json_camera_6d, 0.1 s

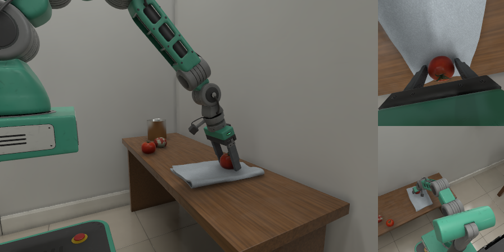R 142 131 783, 34 88 32, -47 -14 87, 77. Camera 288, -1 -99 -17
{"arm": {"position": [0.142, 0.131, 0.783], "rotation": [-0.818, 0.445, -0.365, -0.467, -0.141, 0.873], "gripper": 0.077}}

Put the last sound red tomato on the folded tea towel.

{"arm": {"position": [0.140, 0.111, 0.778], "rotation": [-0.818, 0.444, -0.366, -0.467, -0.141, 0.873], "gripper": 0.084}}
